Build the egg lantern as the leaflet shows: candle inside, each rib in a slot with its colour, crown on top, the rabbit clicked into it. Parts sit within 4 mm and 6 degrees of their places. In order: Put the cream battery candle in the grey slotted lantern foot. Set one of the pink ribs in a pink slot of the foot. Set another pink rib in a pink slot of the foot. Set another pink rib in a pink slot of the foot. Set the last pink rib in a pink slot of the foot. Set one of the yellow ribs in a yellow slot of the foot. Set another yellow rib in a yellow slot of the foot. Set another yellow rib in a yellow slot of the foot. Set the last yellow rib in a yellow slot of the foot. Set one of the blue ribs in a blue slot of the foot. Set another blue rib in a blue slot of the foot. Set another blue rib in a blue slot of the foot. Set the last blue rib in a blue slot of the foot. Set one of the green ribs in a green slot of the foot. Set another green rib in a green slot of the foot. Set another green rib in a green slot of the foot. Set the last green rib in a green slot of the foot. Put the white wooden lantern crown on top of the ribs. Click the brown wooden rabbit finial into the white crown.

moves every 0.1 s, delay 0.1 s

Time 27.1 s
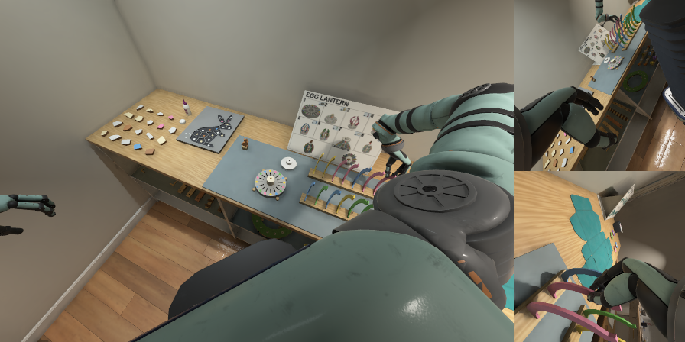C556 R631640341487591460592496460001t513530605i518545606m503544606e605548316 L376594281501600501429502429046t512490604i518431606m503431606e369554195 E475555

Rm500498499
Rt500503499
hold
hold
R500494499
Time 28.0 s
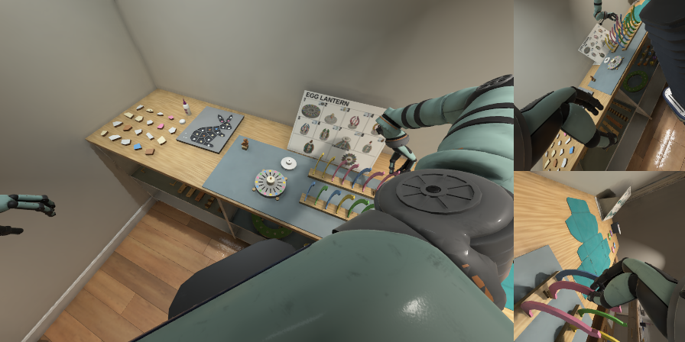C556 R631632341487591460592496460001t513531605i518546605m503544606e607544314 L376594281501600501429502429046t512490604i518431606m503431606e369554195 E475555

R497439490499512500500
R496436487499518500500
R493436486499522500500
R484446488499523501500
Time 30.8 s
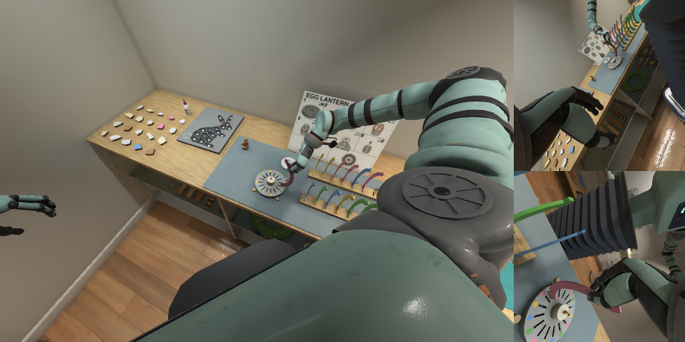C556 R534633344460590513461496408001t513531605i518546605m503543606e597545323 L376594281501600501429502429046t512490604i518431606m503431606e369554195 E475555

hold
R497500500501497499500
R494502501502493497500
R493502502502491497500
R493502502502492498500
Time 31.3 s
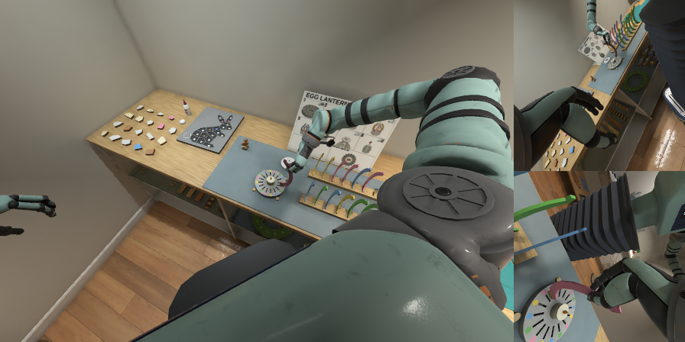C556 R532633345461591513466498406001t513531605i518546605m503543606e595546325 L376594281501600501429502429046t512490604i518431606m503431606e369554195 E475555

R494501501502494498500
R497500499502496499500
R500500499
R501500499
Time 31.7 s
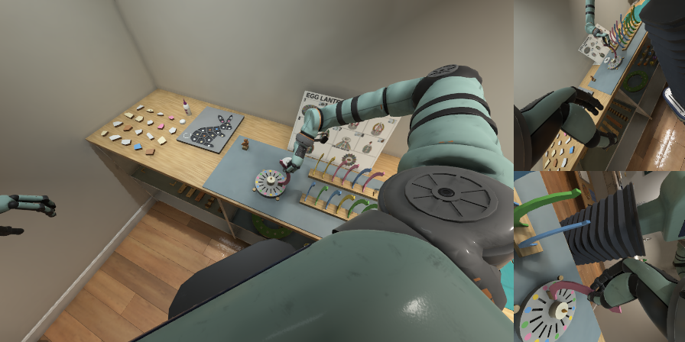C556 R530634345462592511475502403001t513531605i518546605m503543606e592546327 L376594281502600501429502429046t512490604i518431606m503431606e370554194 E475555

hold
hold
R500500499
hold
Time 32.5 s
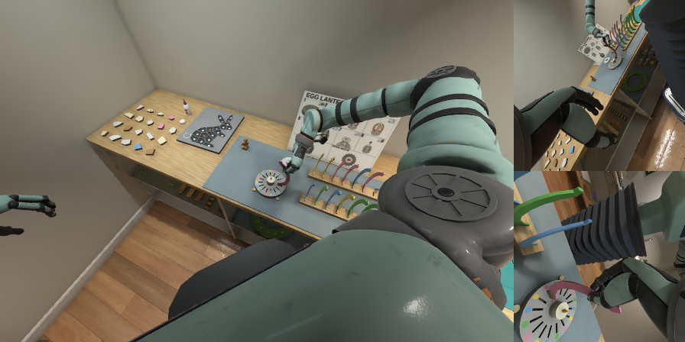C556 R530635345462592512475502403001t513531605i518546605m503543606e591547327 L376594281502600501429502429046t512490604i518431606m503431606e369554195 E475555

hold
R501499499
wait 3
R502499499
R502500499
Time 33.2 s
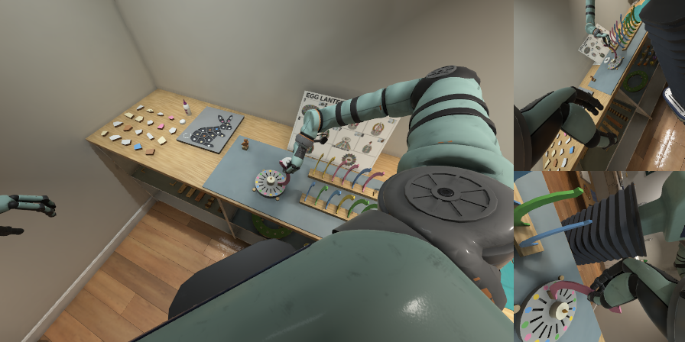C556 R530635345462592512475502403001t513531605i518546605m503543606e591547327 L376594281502600501429502429046t512490604i518431606m503431606e369554195 E475555

R501501499
R500502499
R500503499
hold
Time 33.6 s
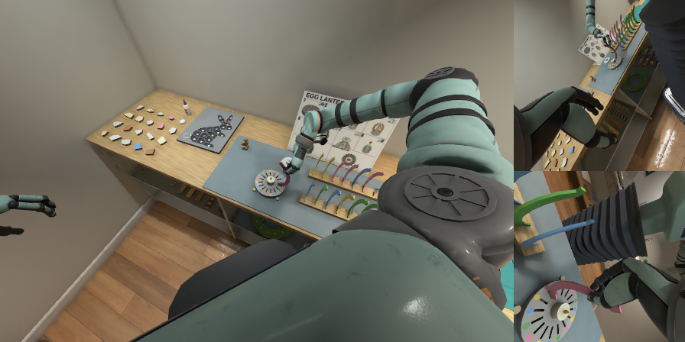C556 R530636345462592512475502403001t513531605i518546605m503543606e591547327 L376594281501600501429502429046t512490604i518431606m503431606e369554195 E475555

hold
hold
R501502499
R501505499m500499500
R500504500t500501500i500499500m500499500
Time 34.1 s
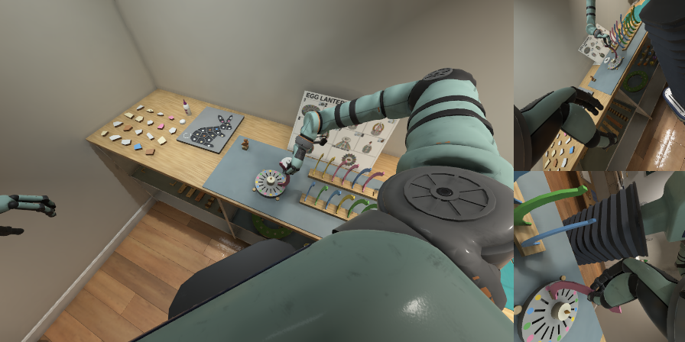C556 R530637345462592512475502403001t513531605i518546605m503543606e591548328 L376594281502600501429502429046t512490604i518431606m503431606e369554195 E475555

R500503500t500499500i500501500m500501500
R501503499t500498500i500502500
Rt500498500m500503500
Rt500497500i500503500m500503500
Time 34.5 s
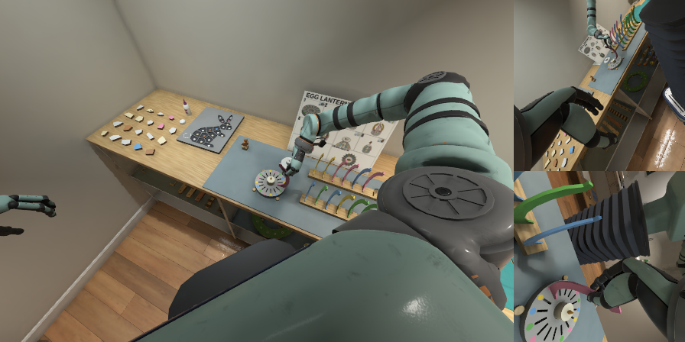C556 R530640345462592512475502403003t513530605i518547605m503544606e590550328 L376594281502600501429502429046t512490604i518431606m503431606e369554195 E475555

R501497499t500499500m500506500
R502494499
R504490499t500501500
R509480497m500501500
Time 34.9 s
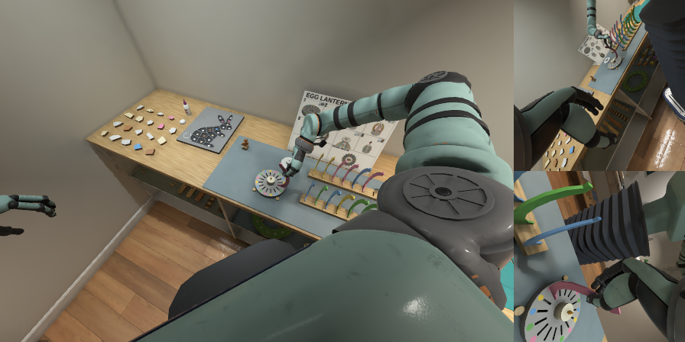C556 R530639345462592512475502403009t513528605i518549605m503549606e591549328 L376594281502600501429502429046t512490604i518431606m503431606e369554195 E475555

R514469495t500498500i500503500m500502499
R520463495499504498500t500497500i500504500m500503499
R525464498498509496500
R530475504495518492500
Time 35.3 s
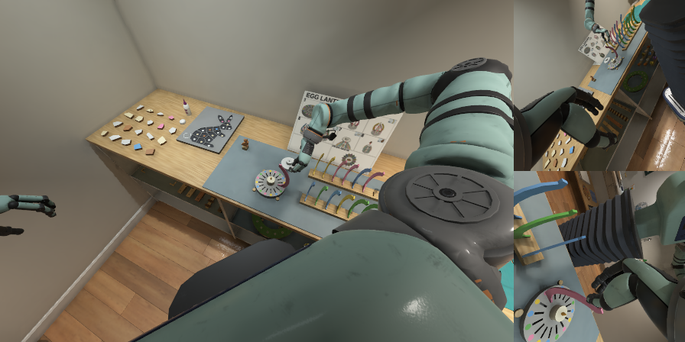C556 R536627344463592513472502404012t513527605i518552605m503552605e598541322 L376594281502600501429502429046t512490604i518431606m503431606e369554194 E475555

R533488510493527489500
R535496514491532488500
R536499516489533488500
R537499516487533489500
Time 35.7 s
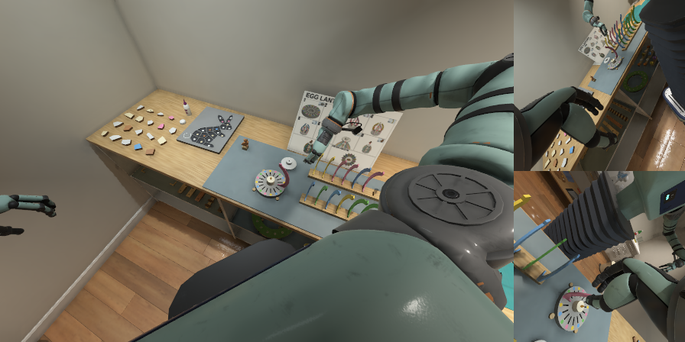C556 R553620349486598512434500425015t513525605i518554605m503553605e605535314 L376594281502600501429502429046t512490604i518431606m503431606e369554195 E475555

R537499516486534491500
R537499516486534493500
R538499516485533494500e499502501
R538499516484533496500
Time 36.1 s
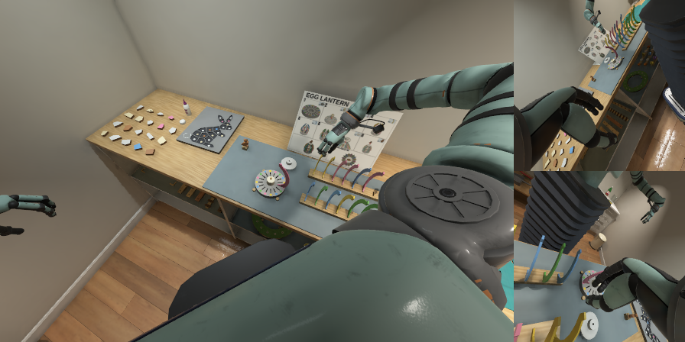C556 R568621355499600496407498462015t513525605i518554605m503553605e607535313 L376594281502600501429502429046t512490604i518431606m503431606e369554195 E475555

R538500517484533499500
R539500516485533501500
R538502514486531503500
R530509508488525503500
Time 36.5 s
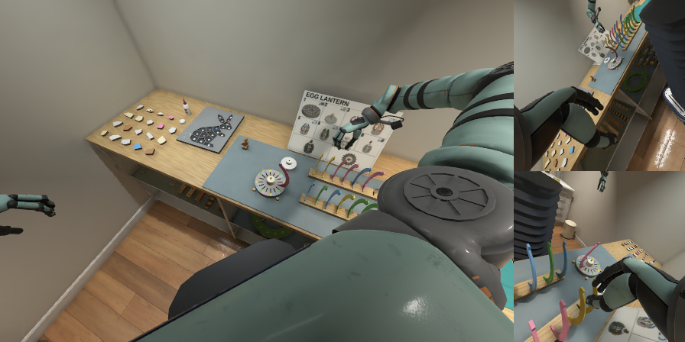C556 R585620362493596472401497514015t513525605i518554605m503553605e605539315 L376594281502600501429502429046t512490604i518431606m503431606e369554195 E475555

R519517501492519503500
R506526493496511502500
R496532487
R493530486
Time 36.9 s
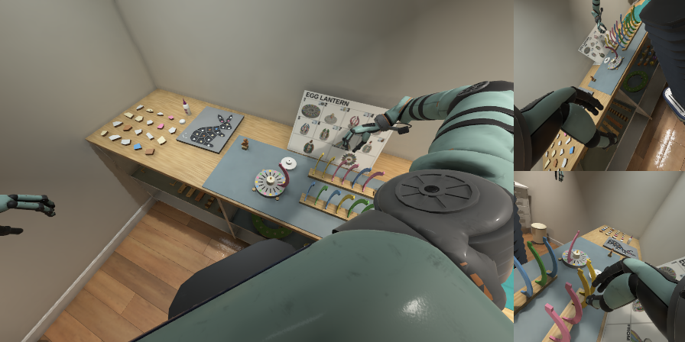C556 R593630362478590463410496543015t513525605i518554605m503553605e604551317 L376594281501600501429502429046t512490604i518431606m503431606e369554195 E475555

R494523489t500504500i500498500m500498500
R496513492t500507500i500495500m500496500
R498506495m500496500
R499502497t500506500i500495500m500496500
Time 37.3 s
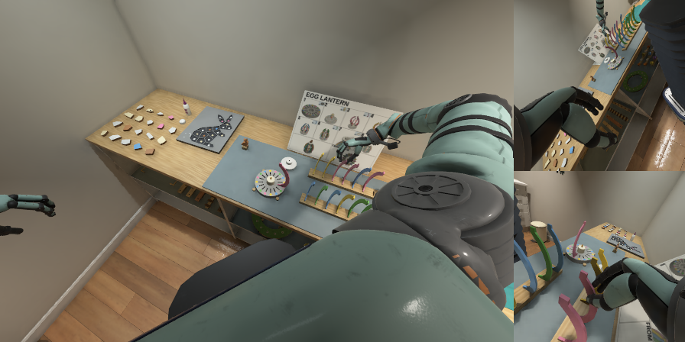C556 R591639359478590463410496543011t513528605i518552605m503552605e604554316 L376594281501600501429502429046t512490604i518431606m503431606e369554195 E475555

R500500498t500506500i500495500m500496500
R500499499i500495500m500496500
Rt500501499i500498500m500495500
Rt500505498i499497499m500500499
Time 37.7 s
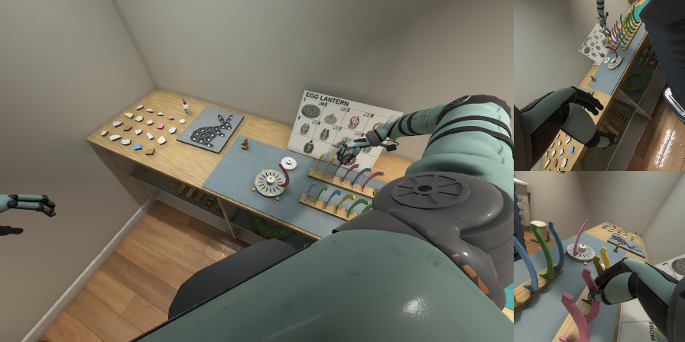C556 R590640358479590463410496543001t513533605i518547606m503547605e604554316 L376594281501600501429502429046t512490604i518431606m503431606e369554195 E475555

Rm500501500
R500498499
R500494499i500498499
R500488498
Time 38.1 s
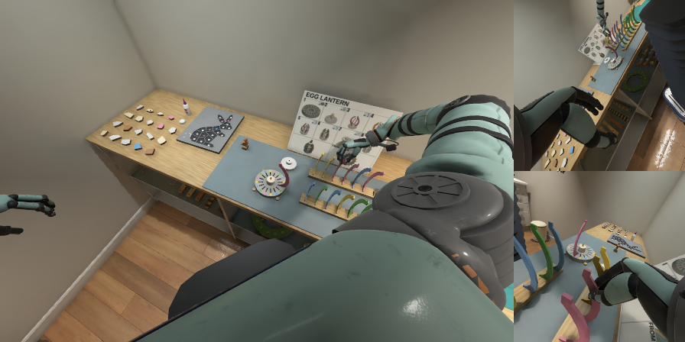C556 R590640358479590463410496543001t513534605i517547606m503548605e604554316 L376594281501600501429502429046t512490604i518431606m503431606e369554195 E475555

R500476498m500499499
R500464498
R499452496
R498444493
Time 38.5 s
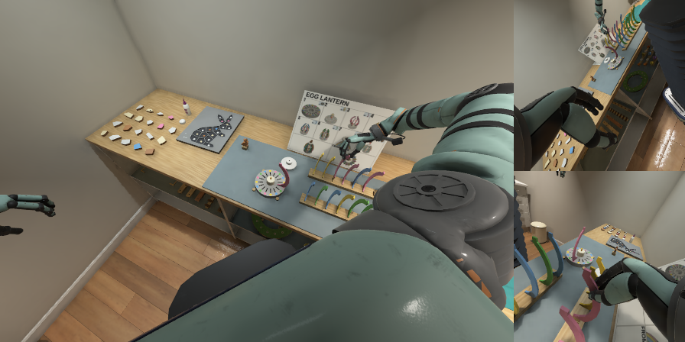C556 R590630358479591463410496543001t512534605i518547606m503548605e607546313 L376594281501600501429502429046t512490604i518431606m503431606e369554195 E475555

R496439490
R493439487
R488444489
R481452494
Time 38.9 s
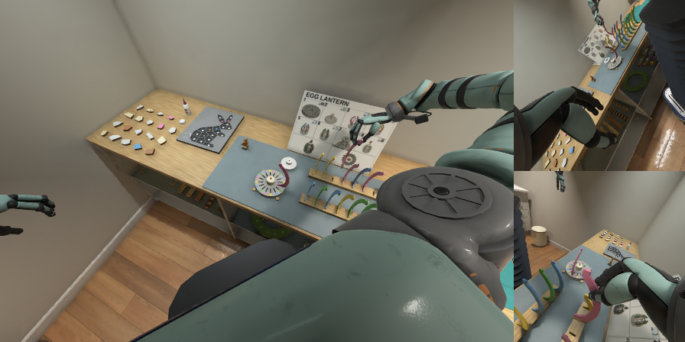C556 R588605355479591464410496543001t512534605i518547606m503548605e613530301 L376594281501600501429502429046t512490604i518431606m503431606e369554195 E475555

R466468502
R453484511
R444493517
R441497519
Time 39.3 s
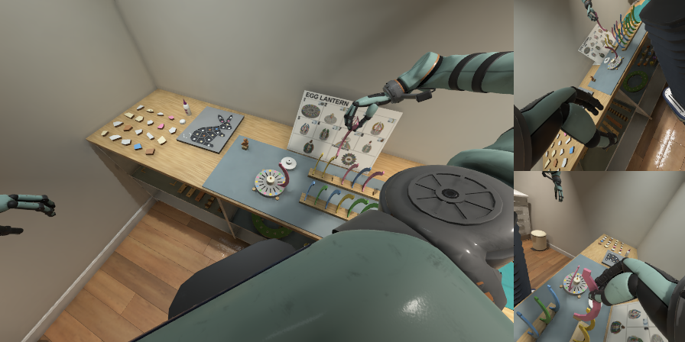C556 R574591356479591463410496543001t512534605i518547606m503548605e614527298 L376594281501600501429502429046t512490604i518431606m503431606e369554195 E475555

R440499519500500500500e482503529
R440499518
R441498517
R443501516
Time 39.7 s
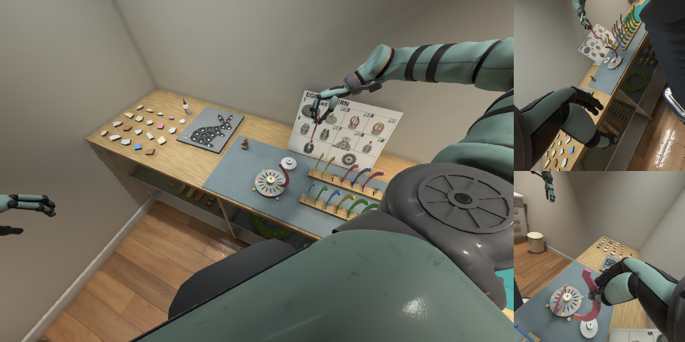C556 R548591364480590462409497542001t512534605i518547606m503548605e606529310 L376594281501600501429502429046t512490604i518431606m503431606e369554195 E475555

R452510513
R464523509
R480538503
R493550498
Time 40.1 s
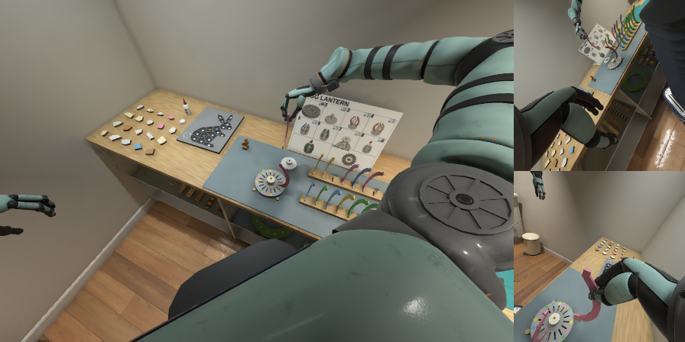C556 R526596370479590462409497542001t512534605i518547606m503548605e596533323 L376594281501600501429502429046t512490604i518431606m503431606e370554195 E475555

R499556496
R500555495
R500547496
R500537496
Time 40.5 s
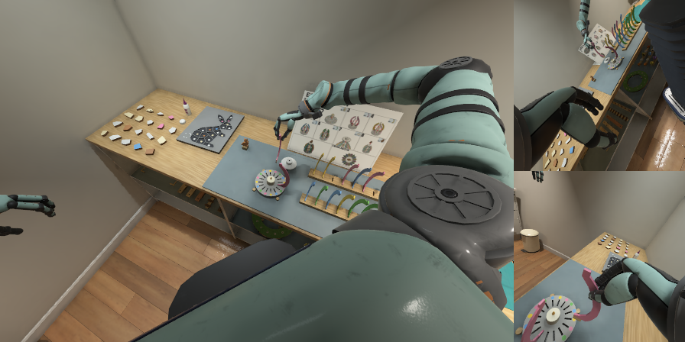C556 R524619369479590462409497542001t512534605i518547606m503548605e591545327 L376594281501600501429502429046t512490604i518431606m503431606e369554194 E475555

R500525497
R500513498
R501505498
hold
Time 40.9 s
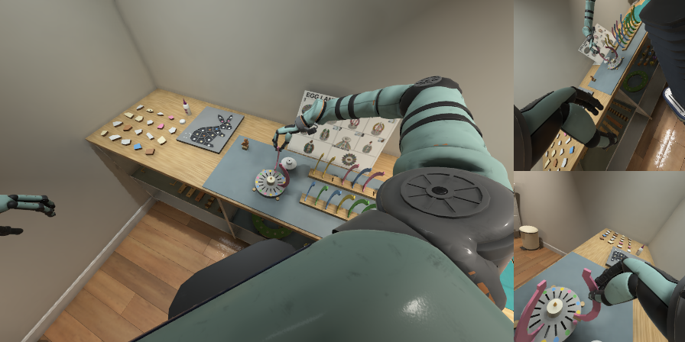C556 R523632369479590463410496543001t512534605i518547606m503548605e589552328 L376594281502600501429502429046t512490604i518431606m503431606e369554194 E475555

hold
hold
R500500496500501500500
R498501492500502500500
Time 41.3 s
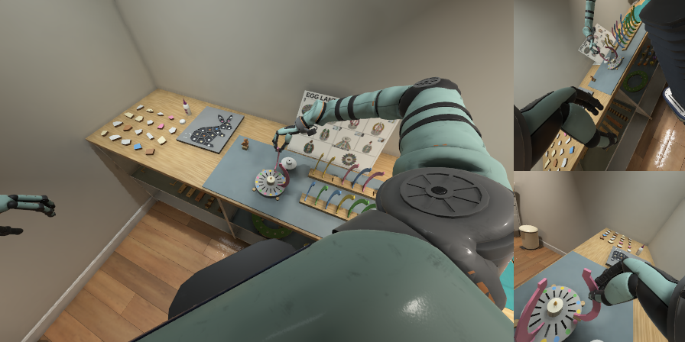C556 R523632368479591463410496543001t512534605i518547606m503548605e589553328 L376594281501600501429502429046t512490604i518431606m503431606e369554194 E475555

R498502490500503500500
R498502490499503500500
R499501493
R500500496500501500500
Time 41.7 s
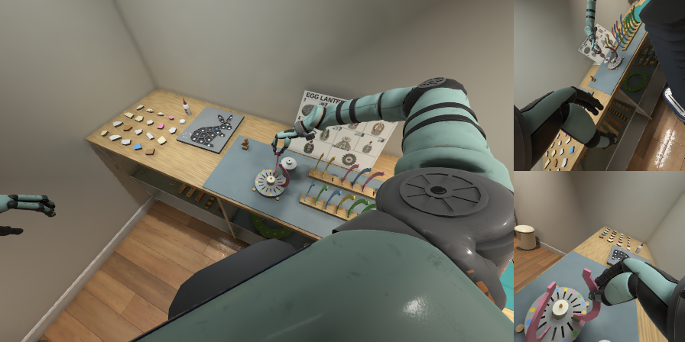C556 R522634365478590463412497546001t512534605i518547606m503548605e591552327 L376594281502600501429502429046t512490604i518431606m503431606e369554195 E475555

R500500498
R500500499
hold
R501499499
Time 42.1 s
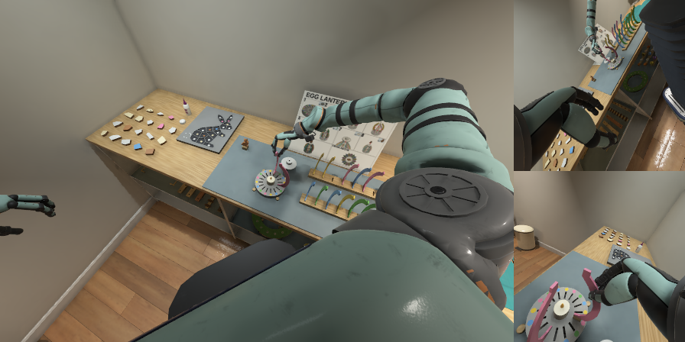C556 R522634364477590463412497547001t512534605i518547606m503548605e591552327 L376594281502600501429502429046t512490604i518431606m503431606e369554194 E475555

R501499499
hold
R500499499
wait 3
R501499499
R501500499
R500501499
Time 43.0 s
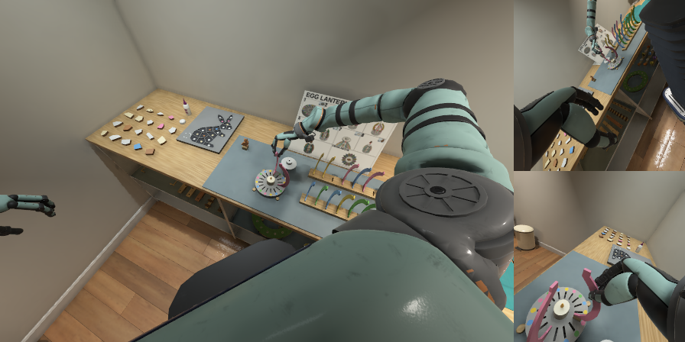C556 R522635364477590463412497547001t512534605i518547606m503548605e591553327 L376594281502600501429502429046t512490604i518431606m503431606e369554194 E475555

R500503499
R501503499
R501502499
hold
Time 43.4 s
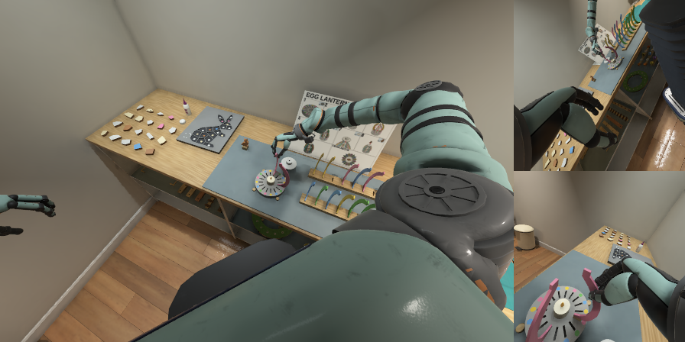C556 R522636364477590463412497547001t512534605i518547606m503548605e591554327 L376594281502600501429502429046t512490604i518431606m503431606e369554194 E475555

hold
hold
R501501499
R500504499t501503499
R500504499t500501500i500499500
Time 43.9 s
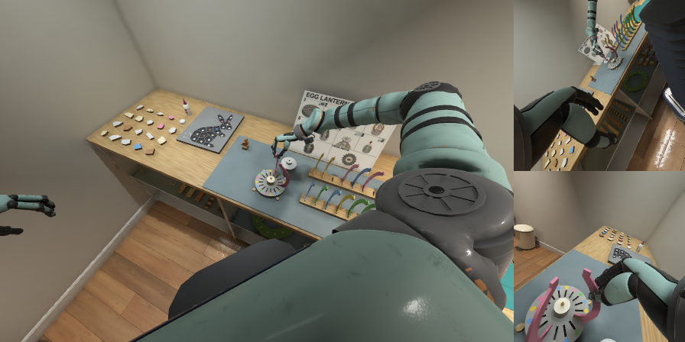C556 R522637364477590463412497547001t512534605i518547606m503548605e591554327 L376594281502600501429502429046t512490604i518431606m503431606e369554195 E475555

R501503499t500499500i500501500m500501500
R501502499t500499500i500501500m500502500
Rt500498500i500502500m500503500
Rt500497500i500503500m500503500
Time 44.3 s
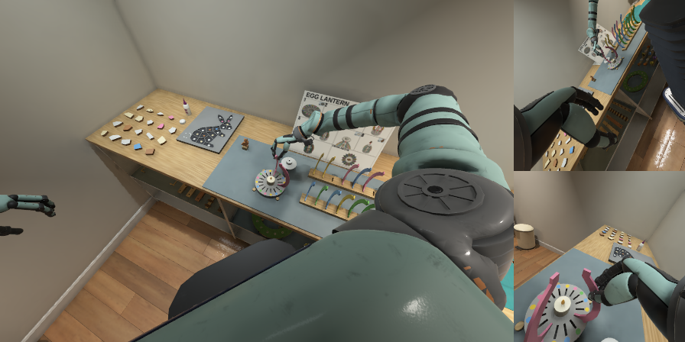C556 R522639364477590463412497547003t512533605i518548606m503549605e590556328 L376594281502600501429502429046t512490604i518431606m503431606e369554194 E475555

R501497499t500497500m500501500
R502495500t500497500i500501500m500499500
R503491503
R506480507
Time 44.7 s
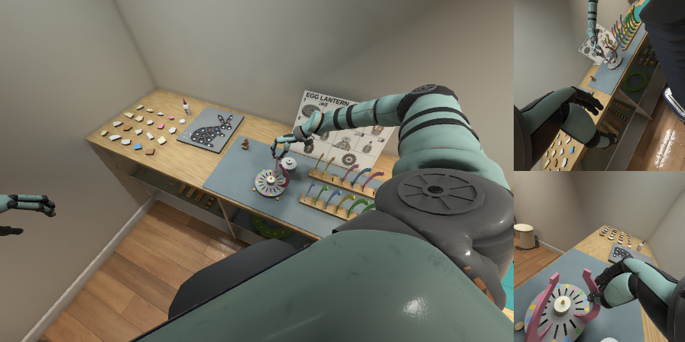C556 R522638364477590463412497547008t512530605i518551606m503551605e590555327 L376594281502600501429502429046t512490604i518431606m503431606e369554195 E475555

R509469511t500498499i500501499m500501500
R516464512t500496499i500503499m500504500
R524464511i500503500
R538475504
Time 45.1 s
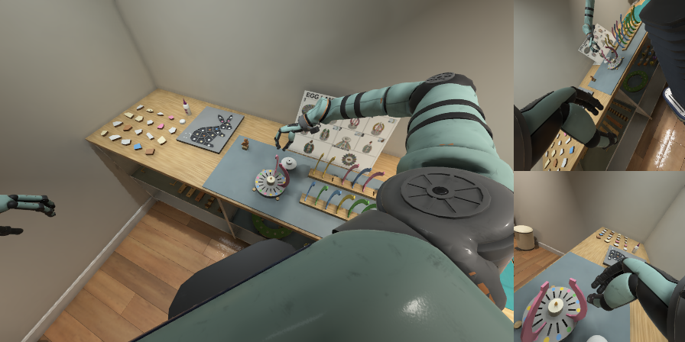C556 R528625370477590464412497547013t512527604i518552605m503552605e594546325 L376594281502600501429502429046t512490604i518431606m503431606e369554194 E475555

R552488498500499500500
R559496494
R562499491500498500500
R563500490
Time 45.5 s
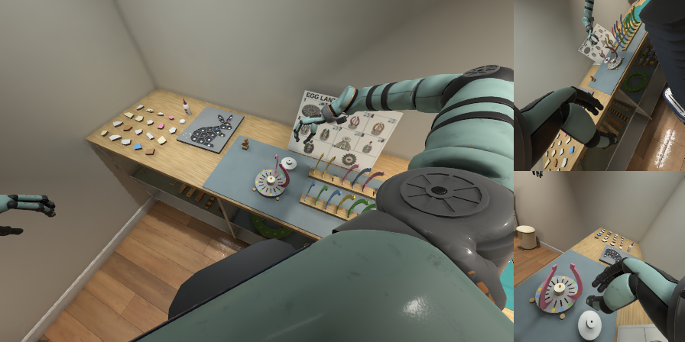C556 R551620369478590464411497546016t512525604i518553606m503554605e603543317 L376594281502600501429502429046t512490604i518431606m503431606e369554195 E475555

R563500491
R562500491500499500500
R561500491500498500500
R561500491
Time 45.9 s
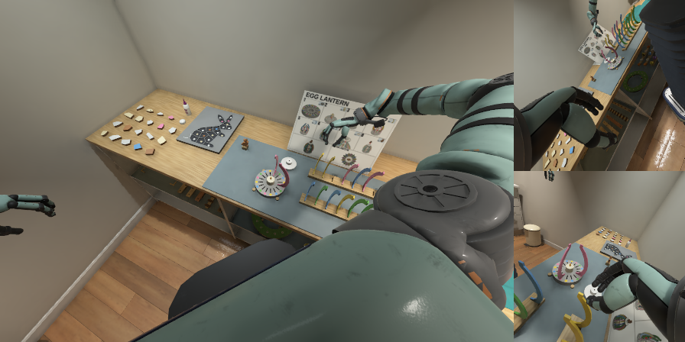C556 R575621366478591464411496545016t512525604i518553606m503554605e607543313 L376594281501600501429502429046t512490604i518431606m503431606e369554195 E475555

R559502490
R546510488500499500500
R529518487
R511527486e497516504
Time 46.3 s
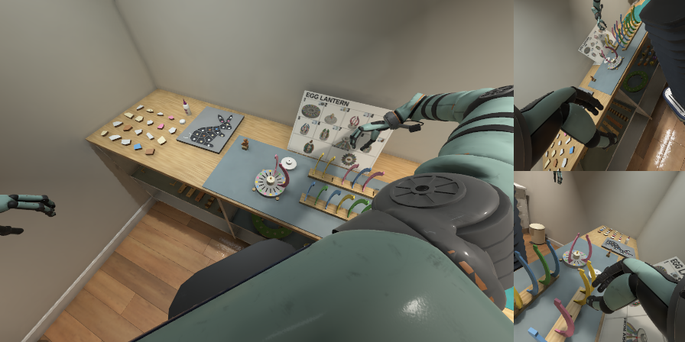C556 R600623361478590464410495544016t512525604i518553606m503554605e608549312 L376594281501600501429502429046t512490604i518431606m503431606e369554195 E475555

R498532485
R493528487
R493521489t501501501i500497500m500497500
R496513492t501504501i500494500m500495500
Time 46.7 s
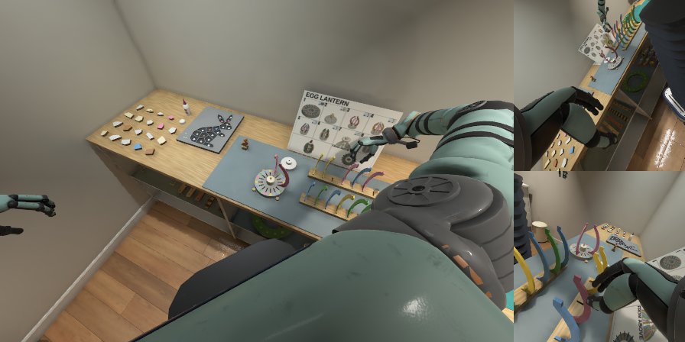C556 R601636356478590463410496543016t512525604i518553606m503554605e608555312 L376594281501600501429502429046t512490604i518431606m503431606e369554195 E475555

R499506496
R500502498t500506500i500494500m500495500
R500500499t500506500i500494500m500495500
R499499499t500506500i500494500m500495500
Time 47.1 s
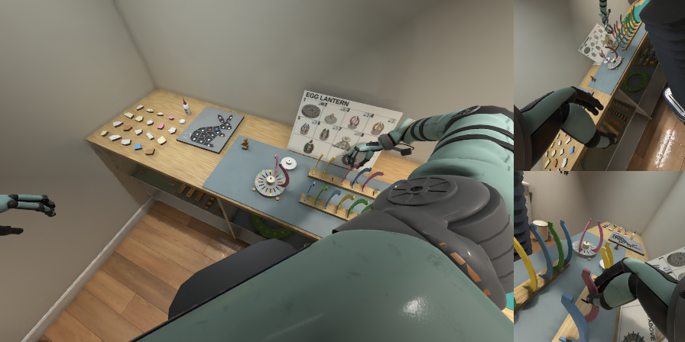C556 R600640354478590463410496543007t513529605i518548606m503549605e608557312 L376594281501600501429502429046t512490604i518431606m503431606e369554195 E475555

Rt500506500m500495500
Rt500504498i499496498m501499499
hold
Ri500498499
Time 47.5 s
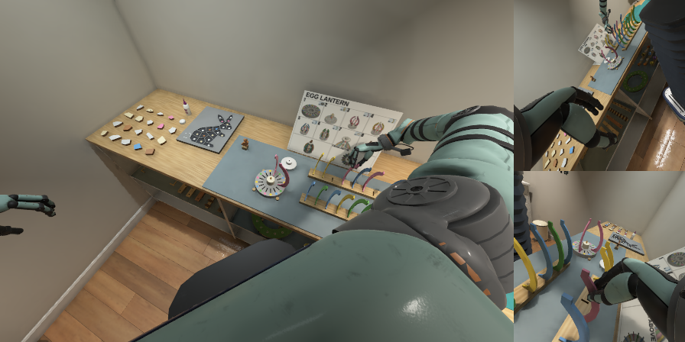C556 R600640354478591463410496543001t513531606i518544606m503545606e608557312 L376594281501600501429502429046t512490604i518431606m503431606e369554195 E475555

hold
hold
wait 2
R499494499
R499487499
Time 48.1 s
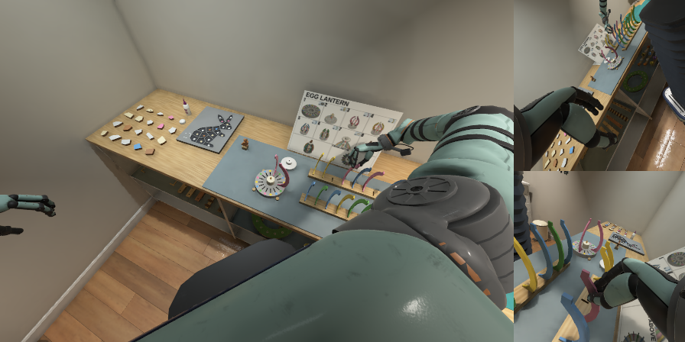C556 R600640354479591463410496543001t513530605i518542605m504545604e608557312 L376594281501600501429502429046t512490604i518431606m503431606e369554195 E475555

R500474498
R500461498500498500500
R498449496500493500500
R496441492500487500500
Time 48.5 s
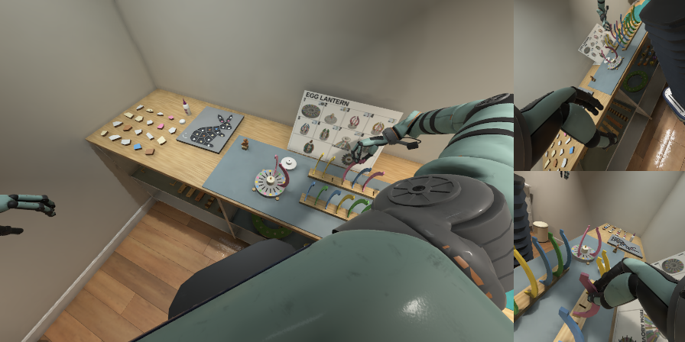C556 R600627354480591463409496541001t512530605i518542605m504546605e611544308 L376594281501600501429502429046t512490604i518431606m503431606e369554195 E475555

R494437489499480501500
R492436487499474501500
R487444487499471500500
R480455488499469500500
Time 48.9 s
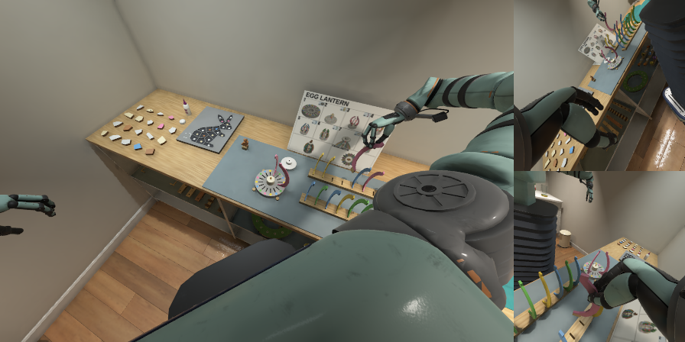C556 R598604350490591460401496515001t512530605i518542605m504546605e613534304 L376594281501600501429502429046t512490604i518431606m503431606e369554195 E475555

R469472489499466500500
R459487491498463500500
R454494492498462500500
R453497491499462501500
